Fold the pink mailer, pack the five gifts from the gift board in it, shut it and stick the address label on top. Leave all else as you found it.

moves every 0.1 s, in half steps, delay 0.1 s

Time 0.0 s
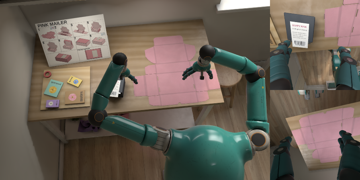C564 R578811421500600500400500505126t500425646i512574647m488574647e644786410 L475826422500600500600500495126t500575645i512426647m488426647e449785354

hold
R500496500 L500496500
R500484500e500484497 L500484500e499492501
R499470499e500470494 L500470500e496488504
R500460497503500500500e501458492 L499460499e489496512
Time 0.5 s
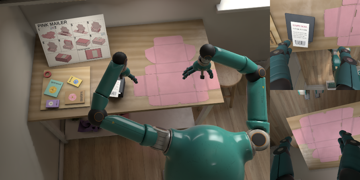C564 R578808421500600500400500505126t500425646i512574647m488574647e644783409 L475822422500600500600500495126t500575645i512426647m488426647e449784354

R500450497e499452490 L499452499501500499500e487510522
R499440499e495446488 L503440500503500500500e493506525
R499442499e494448487 L499446499e497492518
R500454500e498456489 L500454500e499478511
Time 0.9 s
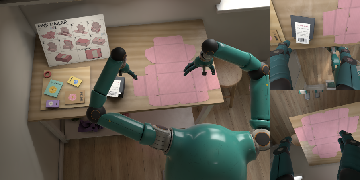C564 R578795420500600501400500505126t500425646i512574647m488574647e643771406 L475810422500600502600500495126t500575645i512426647m488426647e447784359

R501458499501500499500e498458489 L501456499e501474507
R501456499e499456487 L501456499e501470504
R500456497e498456486 L499456499503500500500e501468501
R499458499e497458484 L499458499e501466499
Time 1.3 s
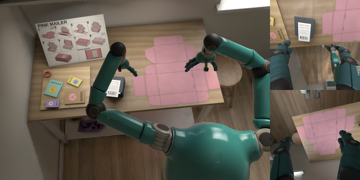C564 R578785420500600502400500505126t500425646i512574647m488574647e642761404 L475800421500600502600500496126t500575645i512426647m488426647e448777360

R500464500e497464484 L499464499e503466497
R500468500501500501500e498466483 L500468500e503466497
R499462499e497462479 L501464499e504460496
R499462499e493460474 L500462500e506458495
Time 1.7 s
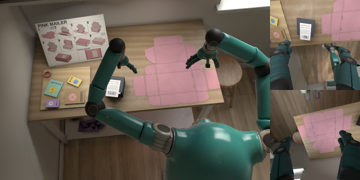C564 R578777420500600503400500505126t500425646i512574647m488574647e641753399 L475792421500600503600500496126t500575645i512426647m488426647e448769359

R501466501e490464471 L500466500e510458496
R500474503499500499500e491464465 L501472501499500501500e512460495
R501488504497500500500e489474467 L501486504497502500500e513470497
R501506507496500501500e493496483 L501504507496500501500e510488502
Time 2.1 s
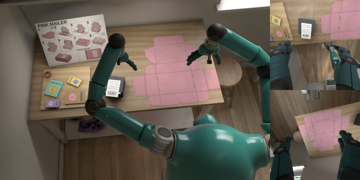C564 R578771420500600501400500505126t500425646i512574647m488574647e639746392 L475786421500600501600500495126t500575645i512426647m488426647e451761358

R501510507 L500510506
hold
R500492500
L499490496501500499500
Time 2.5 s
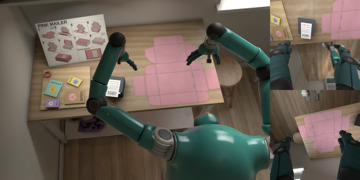C564 R578773421500600500400500505126t500425646i512574647m488574647e639747392 L475788422500600500600500495126t500575645i512426647m488426647e451761359

hold
B494502505
B482507517
B467512531
